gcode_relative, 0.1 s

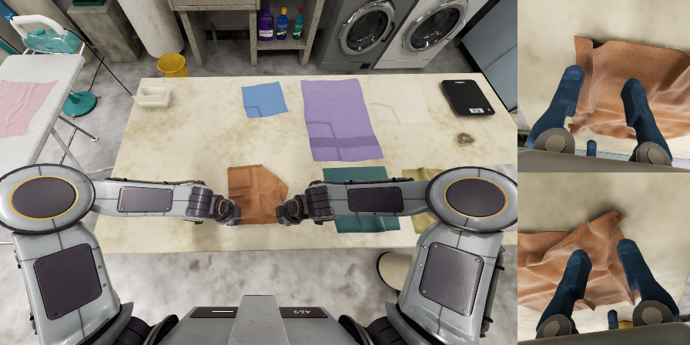R 295 -83 864, 0 22 -98, -100 0 0, 25. L 295 84 861, 0 -22 -98, 100 0 0, 36. Base. Head 0 69. Camera 216 0 1479, 36 0 -93, 0 -100 0

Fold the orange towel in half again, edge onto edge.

T1 G91 G1 X2.1 Y-7.6 Z7.9 A-2.3 B0.0 C0.1 S46.4
T2 G91 G1 X2.8 Y2.1 Z8.0 A2.3 B0.0 C-0.3 S46.6
